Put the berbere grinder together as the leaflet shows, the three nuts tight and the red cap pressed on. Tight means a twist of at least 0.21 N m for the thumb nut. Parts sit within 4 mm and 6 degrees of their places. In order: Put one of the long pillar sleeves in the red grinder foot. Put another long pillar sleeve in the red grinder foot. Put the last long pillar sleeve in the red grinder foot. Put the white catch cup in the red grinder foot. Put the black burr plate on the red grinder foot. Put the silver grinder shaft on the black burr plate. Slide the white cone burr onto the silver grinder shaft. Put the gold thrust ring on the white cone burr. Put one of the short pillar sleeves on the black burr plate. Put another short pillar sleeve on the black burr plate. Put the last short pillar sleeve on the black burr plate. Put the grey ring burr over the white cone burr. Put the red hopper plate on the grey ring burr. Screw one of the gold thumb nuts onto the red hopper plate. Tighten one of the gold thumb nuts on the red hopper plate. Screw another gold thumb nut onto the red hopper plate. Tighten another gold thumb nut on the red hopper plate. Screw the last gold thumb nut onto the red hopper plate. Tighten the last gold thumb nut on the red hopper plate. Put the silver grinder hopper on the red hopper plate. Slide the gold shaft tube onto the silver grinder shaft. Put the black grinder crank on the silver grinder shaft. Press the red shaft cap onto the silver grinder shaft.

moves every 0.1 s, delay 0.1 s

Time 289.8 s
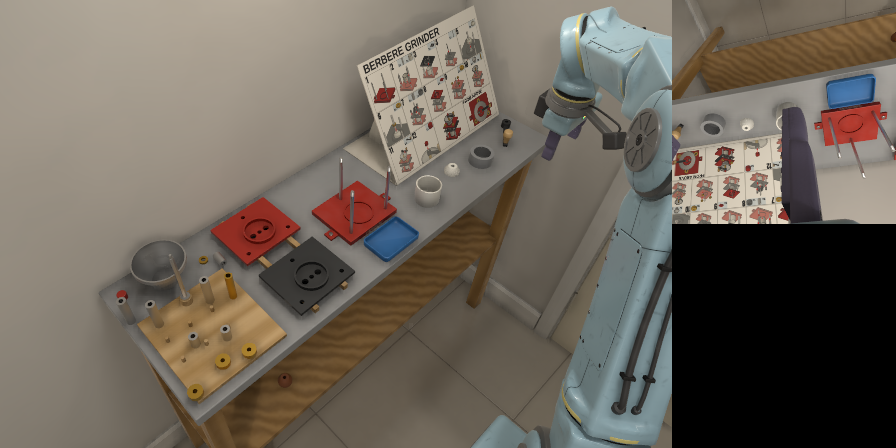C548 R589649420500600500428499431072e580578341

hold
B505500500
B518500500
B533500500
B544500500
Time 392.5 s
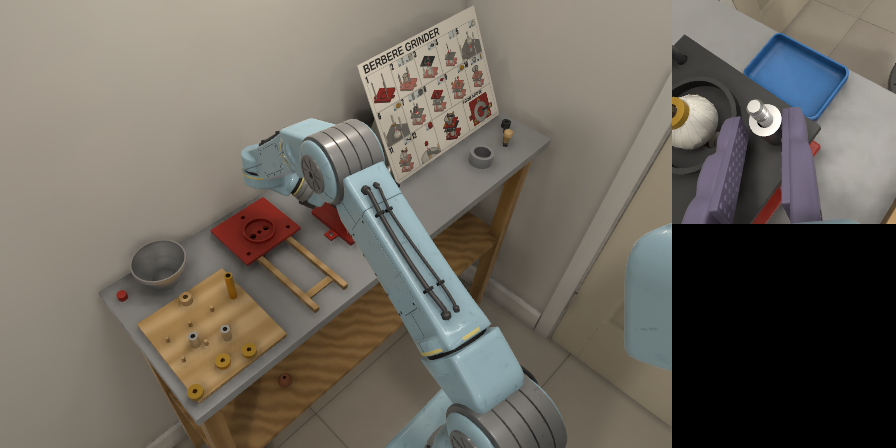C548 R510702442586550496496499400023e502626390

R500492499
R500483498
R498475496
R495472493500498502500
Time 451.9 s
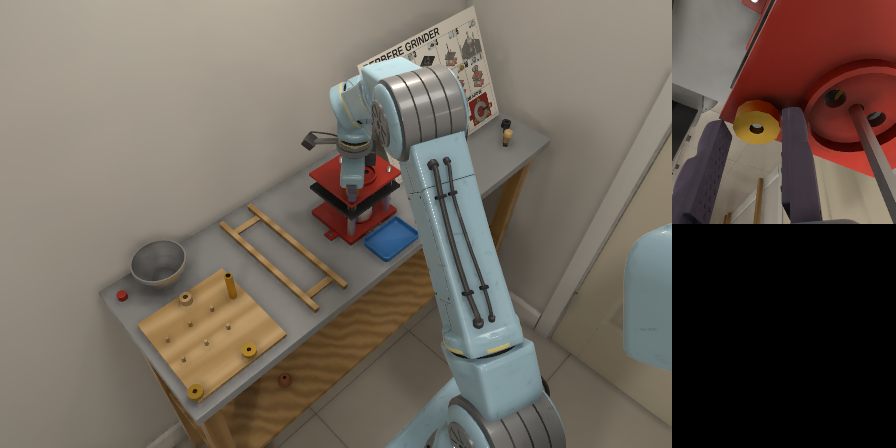C548 R509694448500600500497500600035e526598381

R493500497499443500500
R494499495500443500500
R495500494500444500500
R497501493500449500500
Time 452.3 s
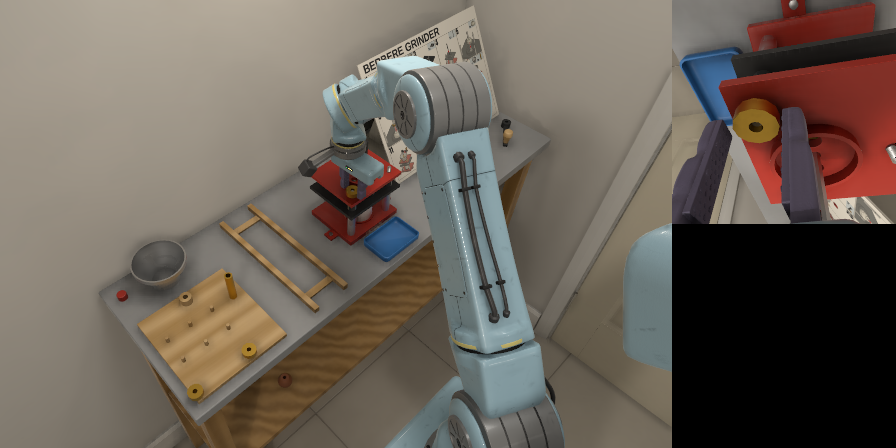C548 R506693446500600500421500561035e532598383

R500503494500456500500
R502502496500470500465
hold
R500501499500498500500
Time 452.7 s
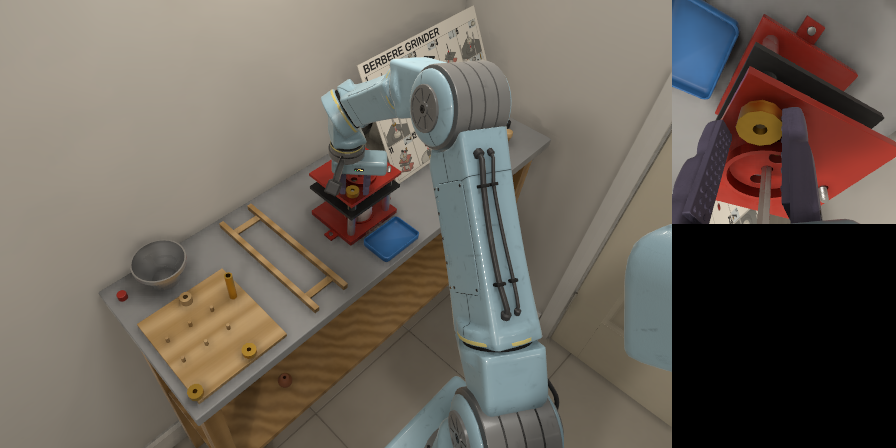C548 R505694444500600500400500502035e537598384

hold
R499500500500500500500
hold
R499500501500508500500e500500501
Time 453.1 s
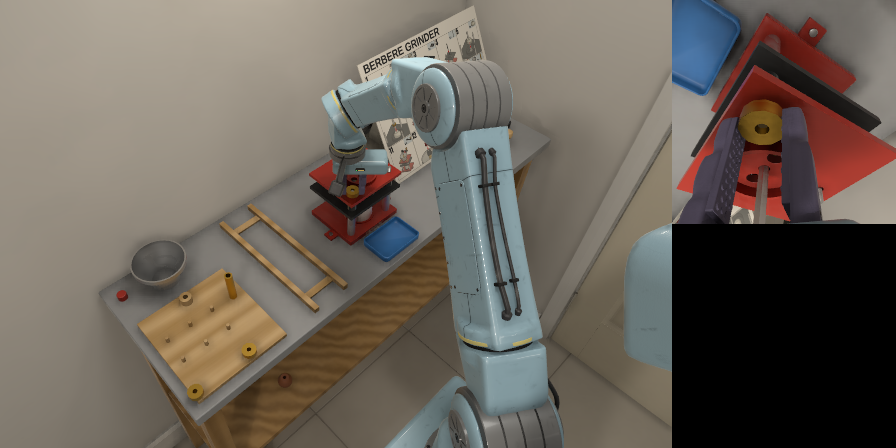C548 R506694444500600500400500499025e537598384

R500500502500523500500
R501500503500537500500
R502501504500549500500
R503501505500556500500
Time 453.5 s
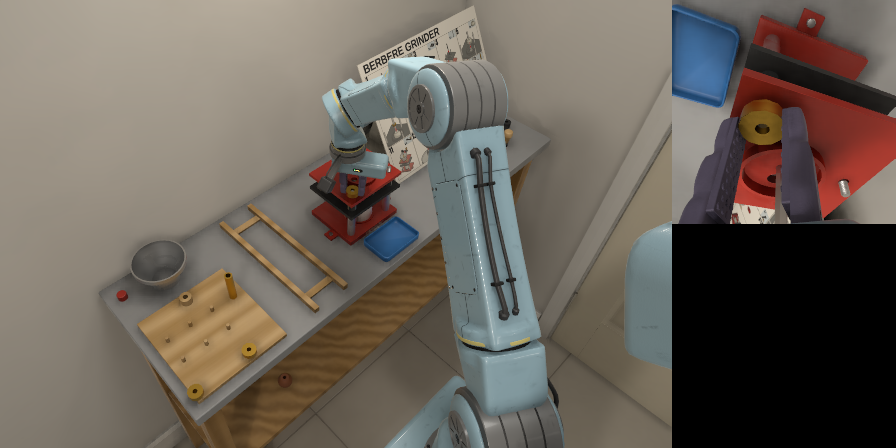C548 R506694445500600500405500530024e535597384

R504501504500558500500
R504501503500556500500e487501496
R505501502500558500500e488501496
R505501501500558500500
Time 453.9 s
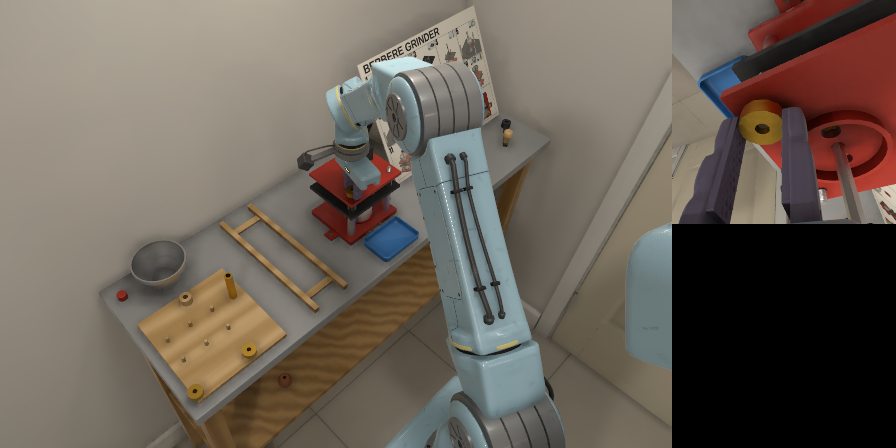C548 R508694447500600500460500592024e529598382

R505501500500558500500
R505501499500556500500
R504501498500557500500
R504501497500557500500
